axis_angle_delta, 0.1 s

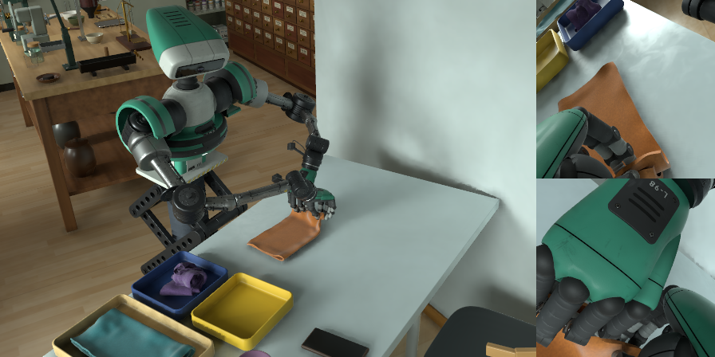R 481 105 48, 1 10 -99, 8 99 10, 3, tips 16 43 122, 22 62 127, 4 60 126, -13 52 122, -27 54 109. L 394 120 51, 1 8 -100, 8 99 8, 0, tips 17 -44 122, 22 -57 125, 4 -59 125, -13 -52 122, -28 -54 109. Base. Camera 1377 -1274 1075, -55 69 -47, 80 60 -6

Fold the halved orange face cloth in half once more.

right position: -0.1 -0.6 0.3; rotation: 0.99 0.16 0.01 1.8; gripper: 0.0; thumb: 0.2 2.1 -1.0; index: -0.1 -1.9 -0.7; middle: 0.1 -1.1 -0.5; ring: 0.0 0.0 0.0; little: 0.0 0.0 0.0
left position: 0.0 -0.7 0.5; rotation: 0.99 -0.17 -0.03 1.6; thumb: 0.2 -2.0 -1.0; index: -0.2 1.4 -0.6; middle: 0.0 0.9 -0.4; ring: 0.0 0.0 0.0; little: 0.0 0.0 0.0
base: 0.0 0.0 0.0
